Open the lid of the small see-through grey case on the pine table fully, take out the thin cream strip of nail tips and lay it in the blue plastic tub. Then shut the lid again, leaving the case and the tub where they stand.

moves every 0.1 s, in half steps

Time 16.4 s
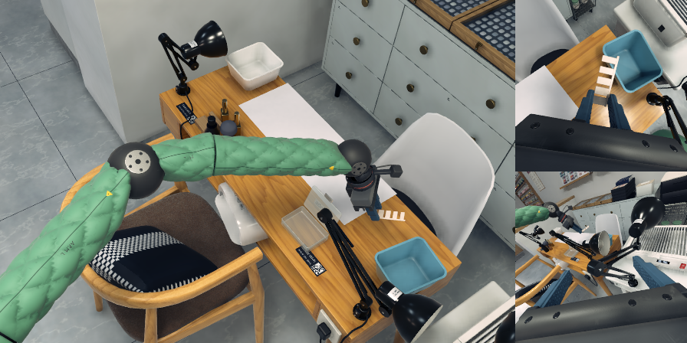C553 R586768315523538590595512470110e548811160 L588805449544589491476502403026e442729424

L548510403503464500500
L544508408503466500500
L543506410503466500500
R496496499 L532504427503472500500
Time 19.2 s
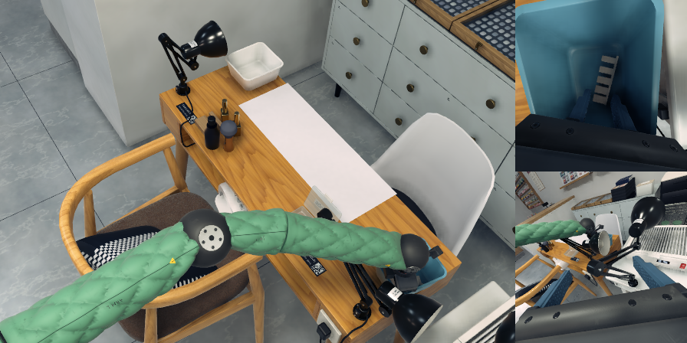C553 R586768315523538590595512470110e549811160 L604840420511598515512514402037e477744394

L496438502498502483500
L496404502496502475500
L494392501494502471500
L496382502494502468500
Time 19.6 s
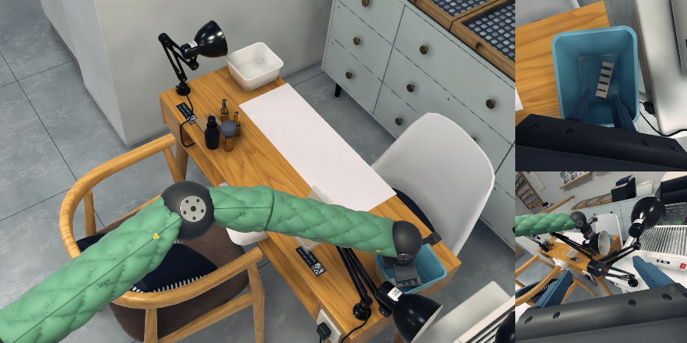C553 R586768315523537590595512470110e549811160 L604824421527595513513510401037e467730404

L495390504496506469500e452456537
L490412517498516473500e455476536
L484444531500528483500e461512536
L479476544503536490500
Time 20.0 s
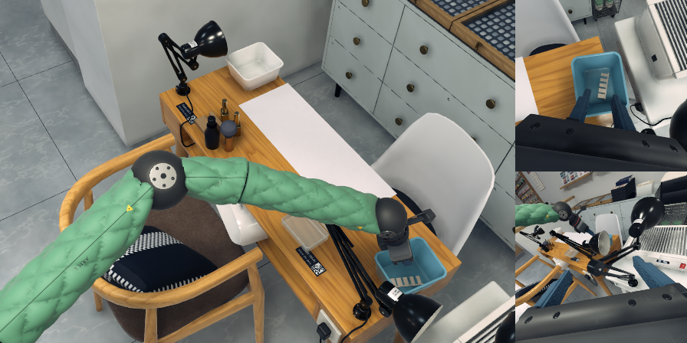C553 R586768315523537590595512470110e549811160 L602806424544589507504507400037e455721413

L477496548506538495500
L477508548508536496500
L477506548510538497500
L475506546508538496500
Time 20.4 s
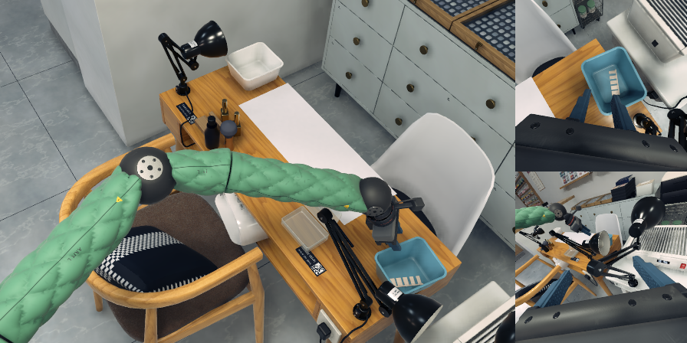C553 R586768315523538590595512470110e549811160 L598807434548588500477512403037e448729420

L476506542508538496500
L475508546508536496500
L476508545510538497500
L475508546510538497500
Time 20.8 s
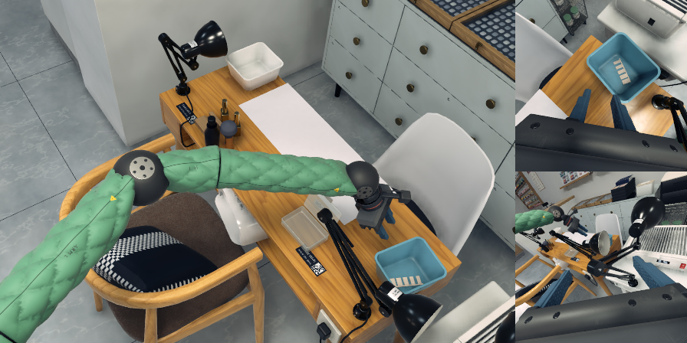C553 R586768315523538590595512470110e548811160 L594809442549587493456517412037e443737424

L476506545510538497500
L475508546508536499500
L474508548508538499500
L466510555508538496500
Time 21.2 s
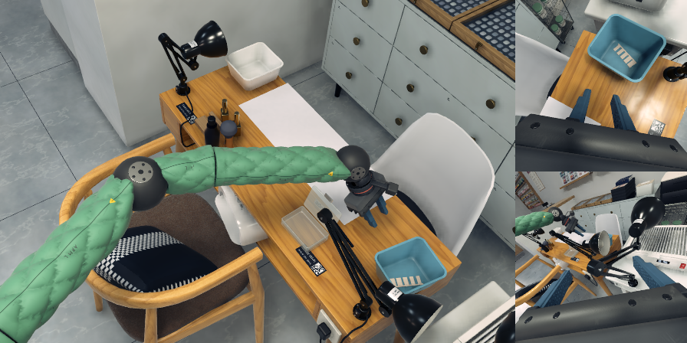C553 R586768315523538590595512470110e548811160 L589811452546587485432524431037e442744425

L458512563508534496500
L443518572506522499500
L432518577503510500500
L424518575e483526512
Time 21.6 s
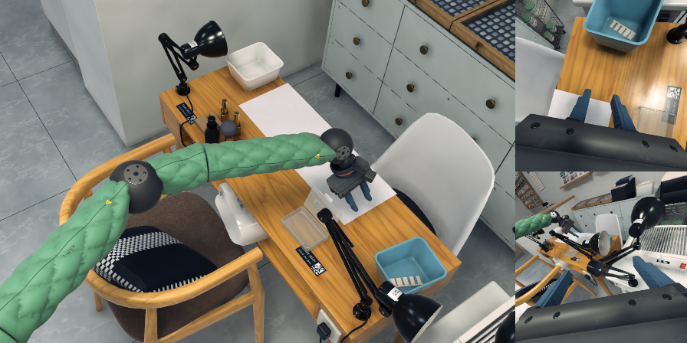C553 R586768315523538590595512470110e548811160 L579815467545587480422527444037e437750428

L422512567e472516514
R497496500 L427492528501500498500
L431476486502500497500
L432474461505500494500
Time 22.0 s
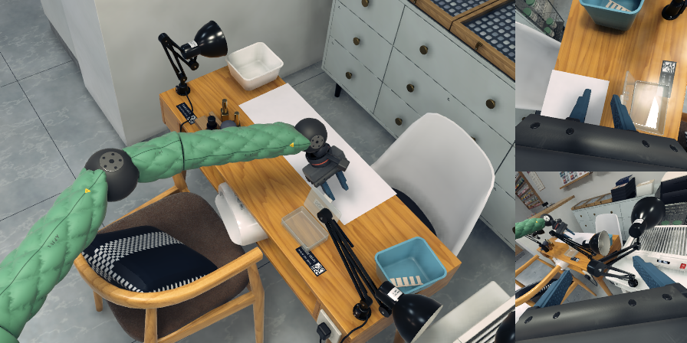C553 R586768315523538590595512470110e548811160 L566816474545587480422528445037e422747436

L432486454507500490500
R498498499 L435504454508502489500
L436520455508502489500
L444536458506500489500e442512514
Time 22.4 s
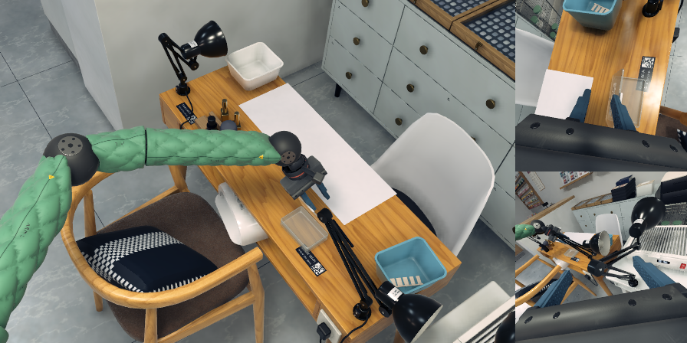C553 R586768315523538590595512470110e548811160 L551816465552584486424538447037e401745442

L452546464504500491500
L463554472
L474552481
L487544488
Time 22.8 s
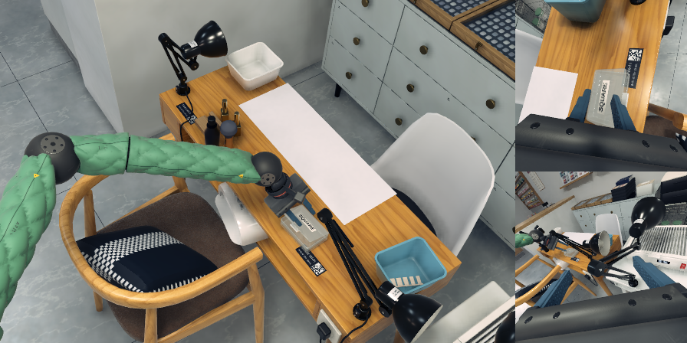C553 R586768315523538590595512470110e549811160 L543826459556582488426542448037e392748444

L492532494500500500500
L495514496
L497502498
hold
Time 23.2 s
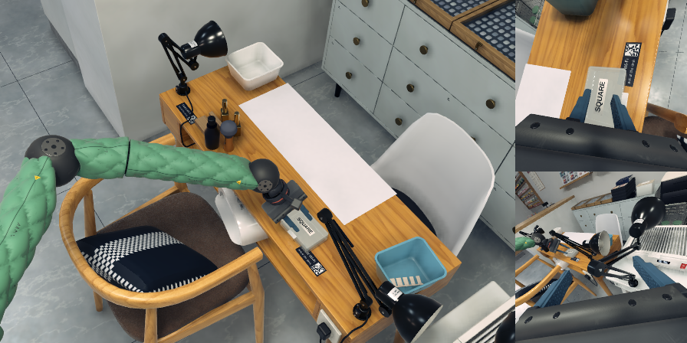C553 R586768315523538590595512470110e549811160 L542831458556582488426542448037e391750444

hold
L497470498500500500503
L487440498500500500531
Re502504511 L458420499501500498500e466468505
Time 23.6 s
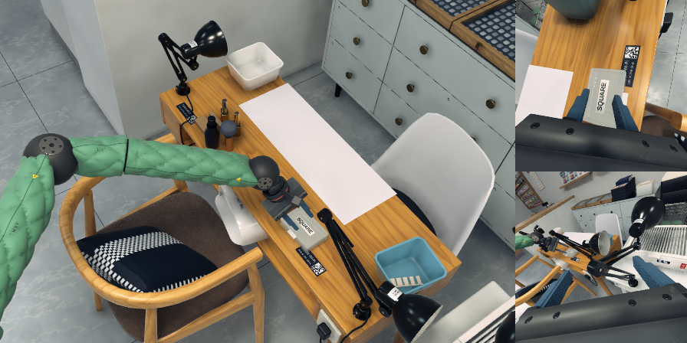C553 R586768316523538590595512470110e549811160 L542826458556582488426542448053e389748444

L430422500501500498540
L416426499501500498528
L414432498501500498521
L430444497
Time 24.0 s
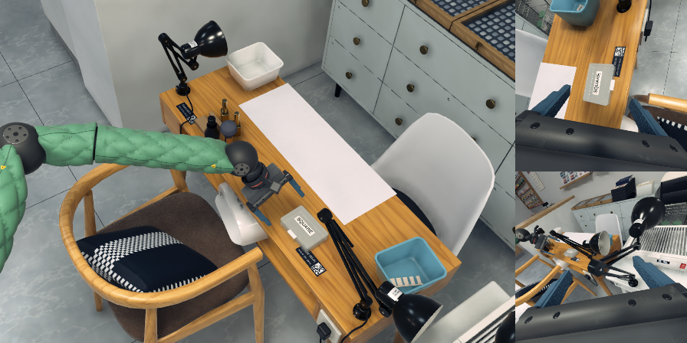C553 R586768315523538590595512470110e548811160 L529813458557582489427544448106e372741445

L448458499
L474478498
hold
R500498497
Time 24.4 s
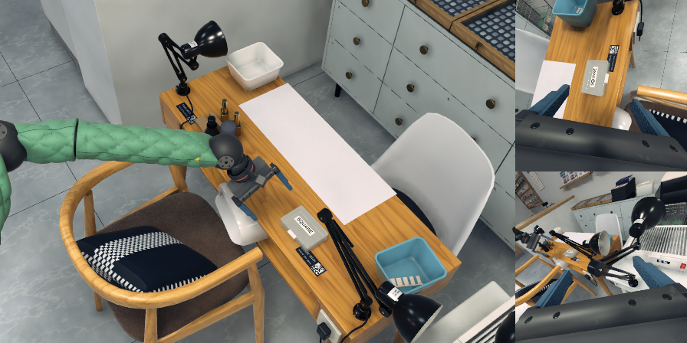C553 R586768315523538590595512470110e548811160 L520806458557582489427544448110e364740445

hold
R498496496
hold
hold
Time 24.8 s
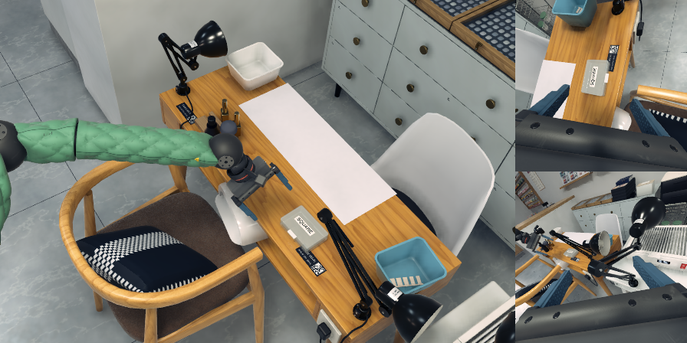C553 R586768316523538590595512470110e549811160 L520806458557582489427544448110e364740445

R500498497 L500496497
hold
hold
hold
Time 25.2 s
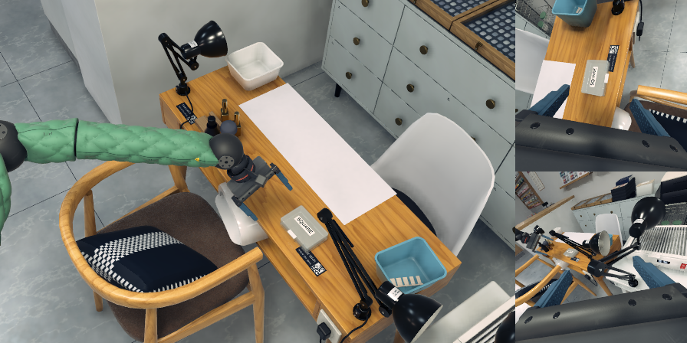C553 R586768315523538590595512470110e548811160 L520806458557582489427544448110e364740445

hold
hold
hold
hold
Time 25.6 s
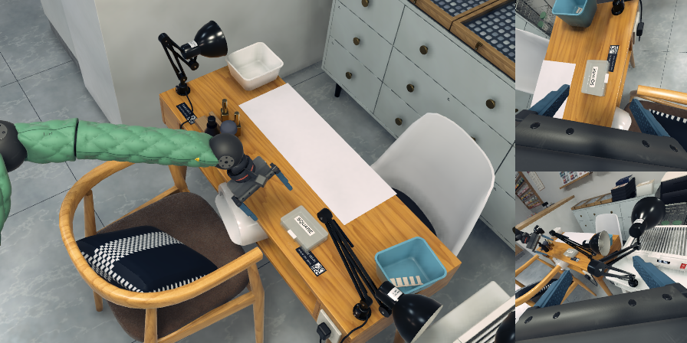C553 R586768315523538590595512470110e548811160 L520806458557582489427544448110e364740445

done
